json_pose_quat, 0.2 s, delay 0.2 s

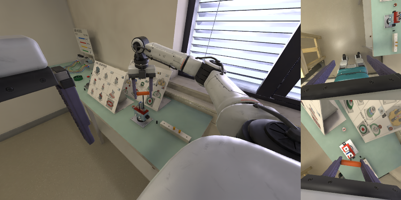R 498 -446 199, 0 0 -100, -69 -72 0, 71. L 304 -25 363, 0 0 -100, 0 -100 0, 128. Base. Head -50 35. Camera 127 -67 541, 53 -63 -57, -77 -64 0
{"right": {"position": [0.498, -0.446, 0.199], "rotation": [0.002, 0.928, -0.372, 0.000], "gripper": 0.071}, "left": {"position": [0.304, -0.025, 0.363], "rotation": [0.001, 1.000, 0.000, 0.000], "gripper": 0.128}, "base": [0.000, 0.000, 0.000], "head": [-0.872, 0.611]}

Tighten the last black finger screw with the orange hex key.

{"right": {"position": [0.497, -0.445, 0.200], "rotation": [0.002, 0.999, 0.051, 0.001], "gripper": 0.061}}
